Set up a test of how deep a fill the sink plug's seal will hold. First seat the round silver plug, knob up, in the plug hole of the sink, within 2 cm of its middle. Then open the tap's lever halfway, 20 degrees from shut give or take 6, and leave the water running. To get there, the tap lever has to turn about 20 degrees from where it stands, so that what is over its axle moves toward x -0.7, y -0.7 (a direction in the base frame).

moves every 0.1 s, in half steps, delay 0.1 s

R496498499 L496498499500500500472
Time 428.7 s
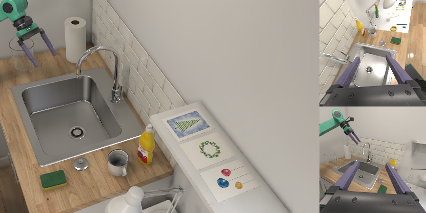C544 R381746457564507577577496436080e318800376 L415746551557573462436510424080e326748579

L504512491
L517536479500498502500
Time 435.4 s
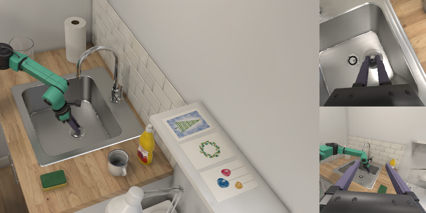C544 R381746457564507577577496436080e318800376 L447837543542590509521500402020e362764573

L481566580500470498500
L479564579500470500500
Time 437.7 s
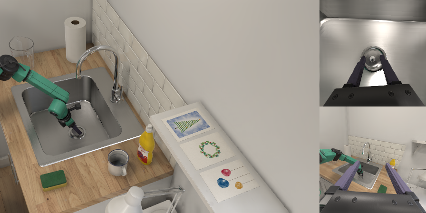C544 R381746457564507577577496436080e318800376 L440876576534590527561501421045e365776569

L498484500
L498460500
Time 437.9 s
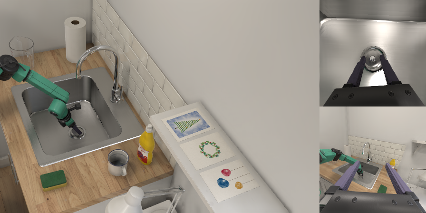C544 R381746457564507577577496436080e318800376 L440876576534590527561501421045e365776569

L509436496503498496500
L528418494508496491500
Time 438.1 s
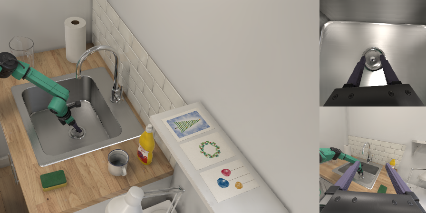C544 R381746457564507577577496436080e318800376 L440871576534590527561501421045e364773570

L549412490515496487500
L570418486520496482500
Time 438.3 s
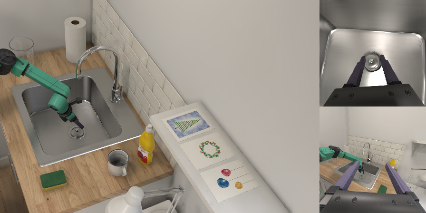C544 R381746457564507577577496436080e318800376 L445862575538587531562501422045e363770571

L581420486523494480500
L577414494523494480500e533502478
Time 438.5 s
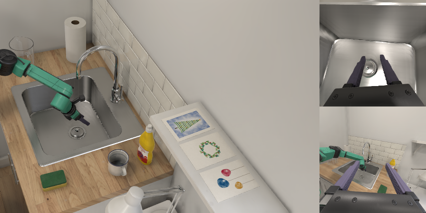C544 R381746457564507577577496436080e318800376 L453853574543582538563503423045e365770570

L569408500520494482500e531494480
L565404503518494481500
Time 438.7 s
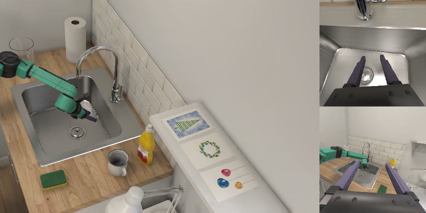C544 R381746457564507577577496436080e318800376 L461844573548575545565504424045e368770568

L560402506518496483500
L557402510517496485500
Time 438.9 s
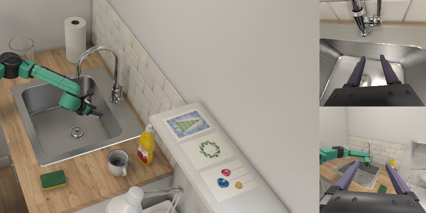C544 R381746457564507577577496436080e318800376 L469833574552569551567504426045e371770566

L555404510517496485500
L551406509515496485500
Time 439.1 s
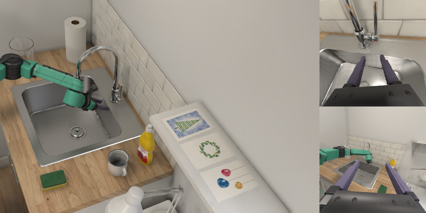C544 R381746457564507577577496436080e318800376 L475823575554563556569505428045e374769564

L545414509513496486500
L537428510512498490500
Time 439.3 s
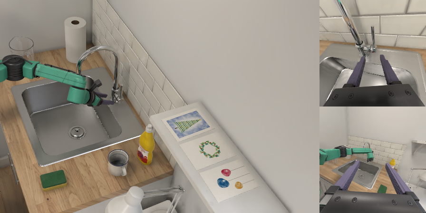C544 R381746457564507577577496436080e318800376 L481813576556557560570506429045e377768561

L523452505509498494500
L508478502
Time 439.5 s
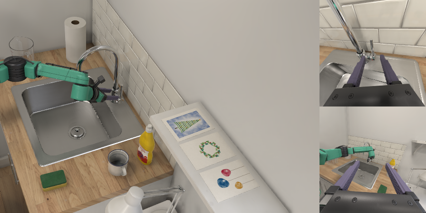C544 R381746457564507577577496436080e318800376 L485806577557553562571506430045e379767559

hold
hold
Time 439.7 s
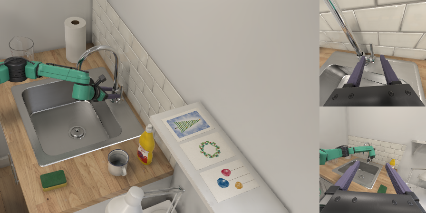C544 R381746457564507577577496436080e318800376 L485805577557552563571507430045e380767558

hold
hold
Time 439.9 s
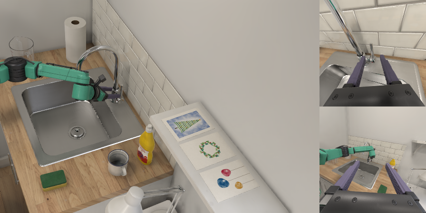C544 R381746457564507577577496436080e318800376 L485805577557552563571506430045e380767558

hold
L496498497
hold
L496496499
hold
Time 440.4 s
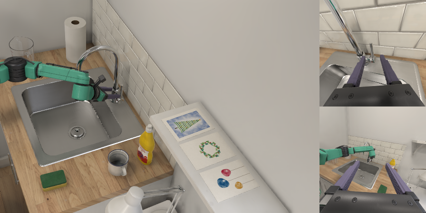C544 R381746457564507577577496436080e318800376 L485805577557552563571507430045e380767558

hold
L509498514
L522500529
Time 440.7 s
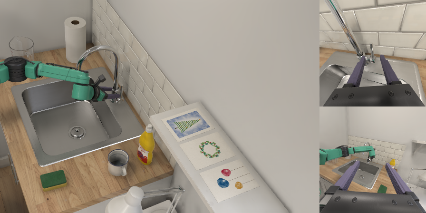C544 R381746457564507577577496436080e318800376 L485805577557552563571507430045e380767558

L528500534
L528500532
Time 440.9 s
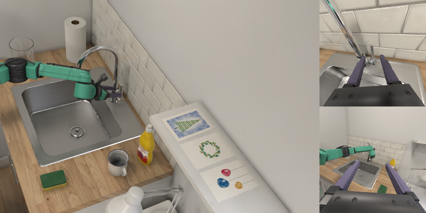C544 R381746457564507577577496436080e318800376 L488805580557552563571507430045e382767556

L523498525e523488470
L516496520
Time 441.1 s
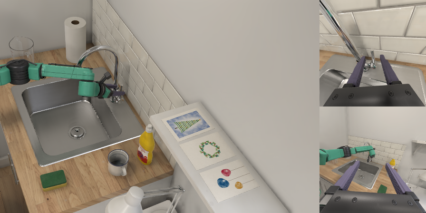C544 R381746457564507577577496436080e318800376 L491806584557552563571507430045e384767553

L508494512
L500496502
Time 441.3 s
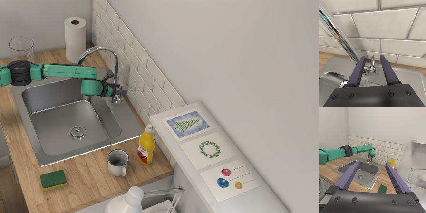C544 R381746457564507577577496436080e318800376 L493806587557552563571507430045e386765550

hold
L496496499500500498500
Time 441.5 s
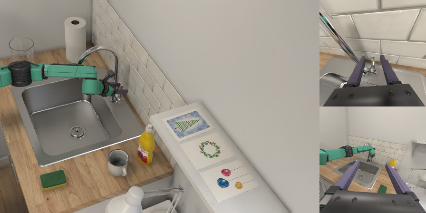C544 R381746457564507577577496436080e318800376 L494805587557552563571507430045e387765549

hold
hold
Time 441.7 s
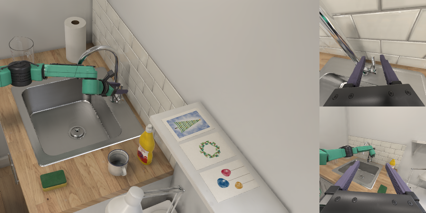C544 R381746457564507577577496436080e318800376 L494805587558552563571506430045e387765550

L496498499500500500465
hold
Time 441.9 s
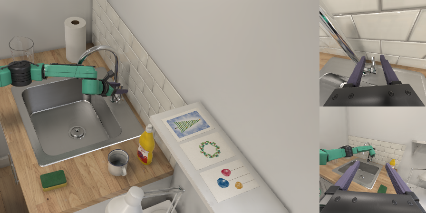C544 R381746457564507577577496436080e318800376 L494805587558552563571506430045e387765550

hold
hold
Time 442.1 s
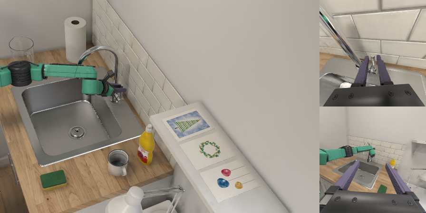C544 R381746457564507577577496436080e318800376 L494805587558552563571506430011e387765550

L494496499500500500497
L492496498498500498500
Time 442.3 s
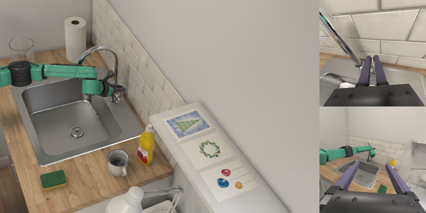C544 R381746457564507577577496436080e318800376 L494805587558552563571506430012e387765550

L487498495496498497500
L481498492495496495500
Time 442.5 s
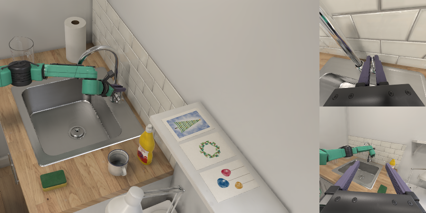C544 R381746457564507577577496436080e318800376 L494805587558552563571506430012e386765551

L477498491493494494500e491492514
L475500491491494494500
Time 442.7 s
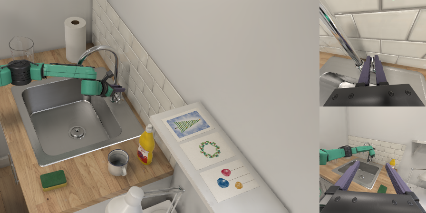C544 R381746457564507577577496436080e318800376 L493805586558551563572504431012e385766552

L475502491489492492500
L475502491489492492500
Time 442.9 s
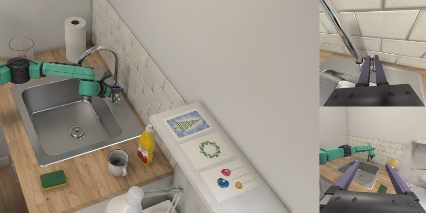C544 R381746457564507577577496436080e318800376 L491806585558551563573501432012e384764554

L477502491489492494500
L481502494491492494500
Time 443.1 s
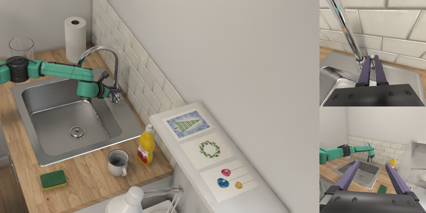C544 R381746457564507577577496436080e318800376 L489806584558551563575497433012e382765556

L484502497491494494500
L488500498
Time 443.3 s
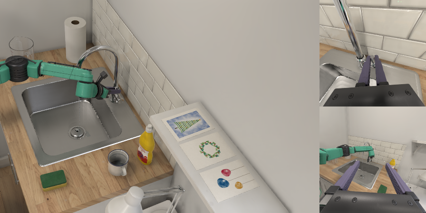C544 R381746457564507577577496436080e318800376 L488806583558551564576494436012e382765557

hold
hold
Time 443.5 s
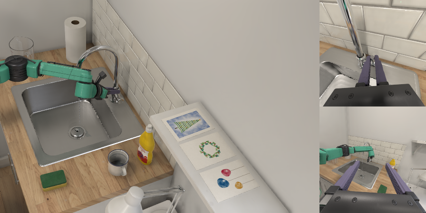C544 R381746457564507577577496436080e318800376 L487807583558551564577492436012e381765557

hold
hold
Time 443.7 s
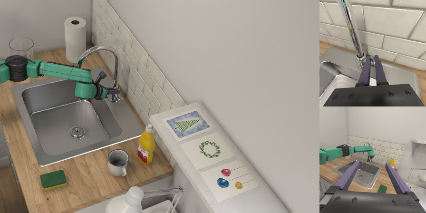C544 R381746457564507577577496436080e318800376 L487807583558551564577492436012e381765557

L492498500496500497533
hold
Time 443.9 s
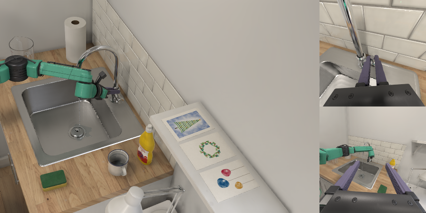C544 R381746457564507577577496436080e318800376 L487807583558551564577492436012e381765557

hold
L496496499498500500500
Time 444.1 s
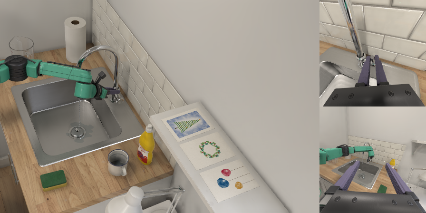C544 R381746457564507577577496436080e318800376 L487807583558551563577492437027e381765558

hold
hold
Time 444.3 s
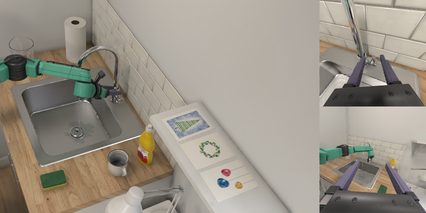C544 R380746457564507577577496436080e318800376 L486807584558552563577491437045e381765558

L490498488
L473494472
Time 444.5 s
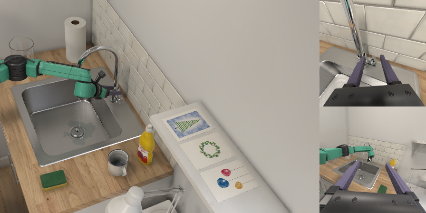C544 R381746457564507577577496436080e318800376 L487807583558552563577491437045e381765558

L454494458497500504500
L442494445492500507500
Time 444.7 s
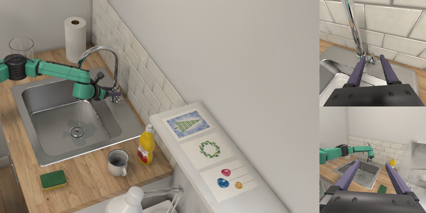C544 R381746457564507577577496436080e318800376 L485807581558552563577491436045e379765560

L435496437487498512500
L435500437485498515500
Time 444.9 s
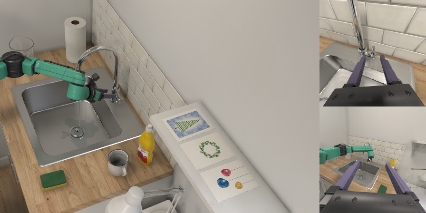C544 R381746457564507577577496436080e318800376 L479806575557554561577491436045e376764563

L440502444482500517500
L447502452485500515500
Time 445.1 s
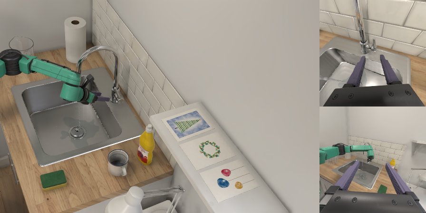C544 R381746457564507577577496436080e318800376 L472806568554561558577491437045e374763565

L462500467489498512500
hold
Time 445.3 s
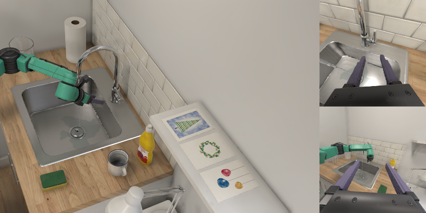C544 R381746457564507577577496436080e318800376 L466807563551567555578492438045e372763566

L495498495498500502500
hold
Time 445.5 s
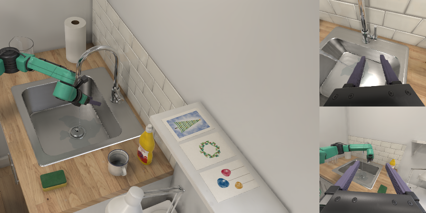C544 R381746457564507577577496436080e318800376 L464807561549569553578493438045e372762566

hold
hold
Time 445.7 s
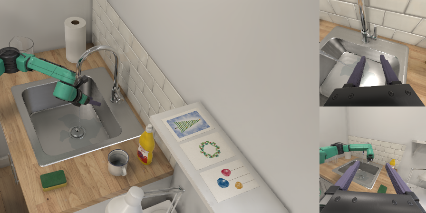C544 R381746457564507577577496436080e318800376 L464807561549569553578492438045e372762566

hold
hold
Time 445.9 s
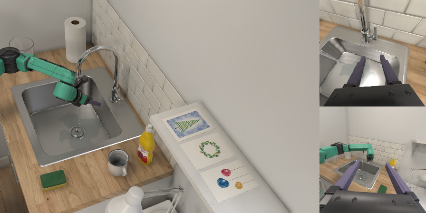C544 R381746457564507577577496436080e318800376 L464807561549569553578493438045e372762566

hold
hold
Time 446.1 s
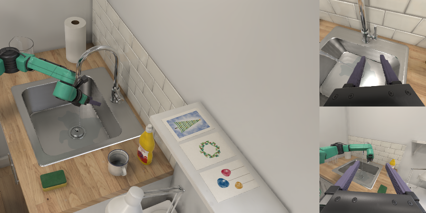C544 R381746457564507577577496436080e318800376 L464807561549569553578493438045e372762566

hold
hold
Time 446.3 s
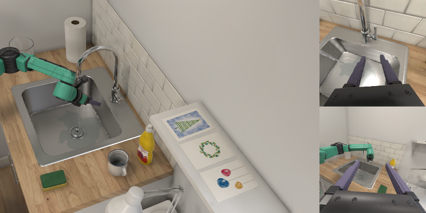C544 R381746457564507577577496436080e318800376 L464807561549569553578493438045e372762566

hold
hold
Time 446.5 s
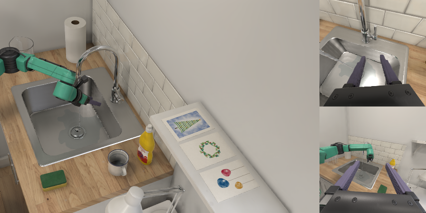C544 R381746457564507577577496436080e318800376 L464807561549569553578493438045e372762566

hold
hold
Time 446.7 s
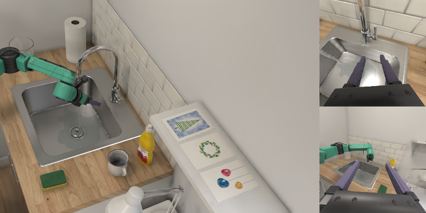C544 R381746457564507577577496436080e318800376 L464807561549569553578493438045e372762566

hold
hold
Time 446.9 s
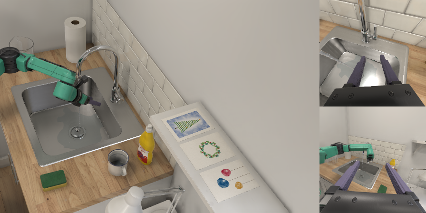C544 R381746457564507577577496436080e318800376 L464807561549569553578493438045e372762566

hold
hold
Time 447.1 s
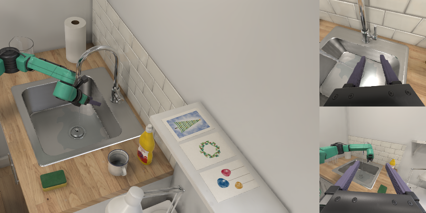C544 R381746457564507577577496436080e318800376 L464807561549569553578493438045e372762566

hold
hold
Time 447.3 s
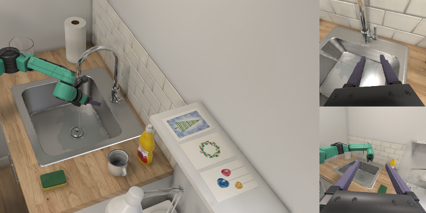C544 R381746457564507577577496436080e318800376 L464807561549569553578493438045e372762566

hold
hold
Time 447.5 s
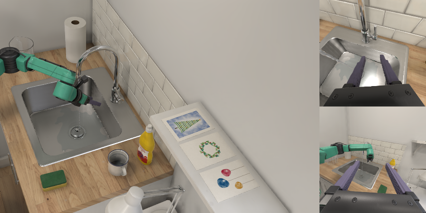C544 R381746457564507577577496436080e318800376 L464807561549569553578493438045e372762566

done
